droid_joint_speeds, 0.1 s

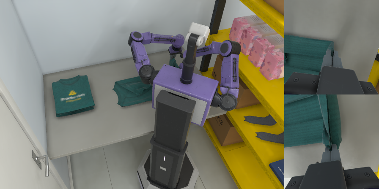R joints 139 -12 49 100 -17 -50 36, 380 93 155, 0 8 -100, 69 -72 -6, 5. L joints 110 46 63 101 -65 -95 126, 544 249 156, 16 22 -96, 69 -72 -5, 7. Torso joints 760. Base. Camera -931 -208 1423, 60 29 -75, 44 -90 0

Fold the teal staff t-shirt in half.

[0.02, -0.02, 0.02, -0.03, 0.03, -0.05, 0.02, 0.93, 0.04, 0.01, -0.03, 0.00, 0.03, -0.01, -0.02, 0.94, -0.001, 0.000, 0.000, 0.00]
